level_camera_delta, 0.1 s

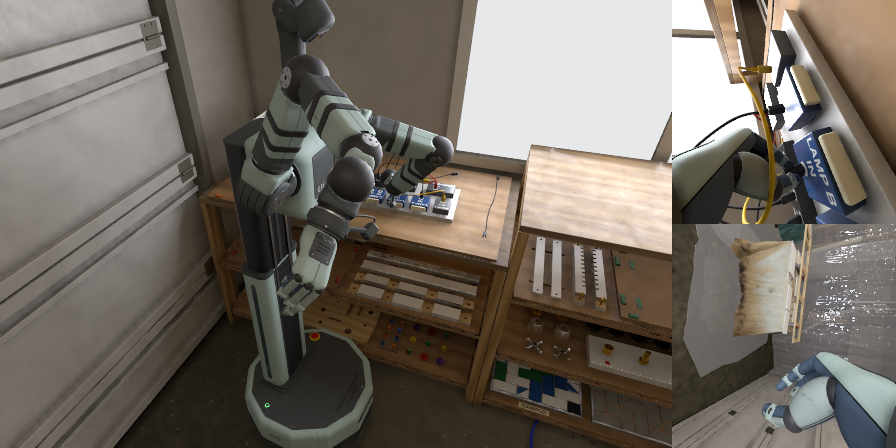R -85 469 461, -64 77 -3, 5 0 -100, 11, tips 13 22 104, 13 56 105, 6 37 62, -8 34 55. L 227 917 1493, -21 73 65, -95 2 -33, 0, tips 11 -31 104, 13 -49 106, 6 -38 53, -9 -36 47. Base. Camera 996, -2 58 81, 100 3 0

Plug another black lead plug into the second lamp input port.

R500500500500500500499t500500500i500500500m500500500r500500500 L498505499499500500500t506466481i508535478r500500500 B500500500
